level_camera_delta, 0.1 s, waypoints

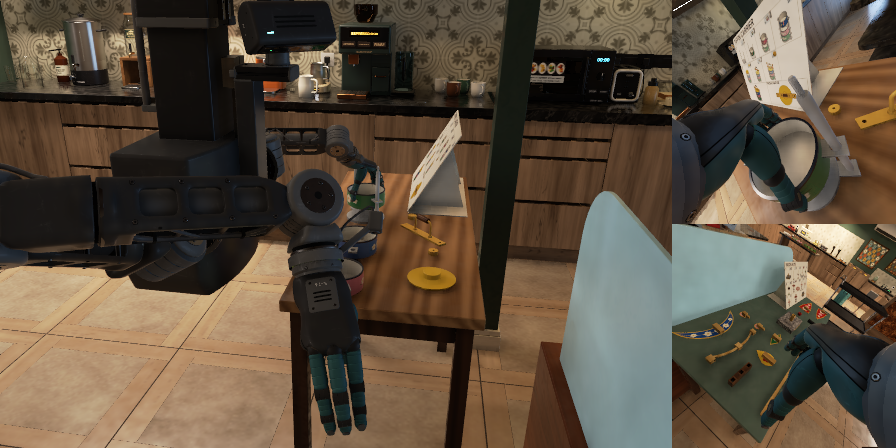R 17 429 544, 14 99 2, 8 1 -100, 96, tips 15 -12 123, 21 106 124, 4 106 125, -13 107 122. L 101 573 1674, 7 99 9, -68 11 -73, 96, tips 14 19 119, 21 -112 121, 4 -110 124, -13 -111 119. Base. Camera 1438, 0 38 93, 100 0 0

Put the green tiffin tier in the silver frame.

R501502500 L500534501499500501500t499492502i499513504m501507501r500500500 B500500500
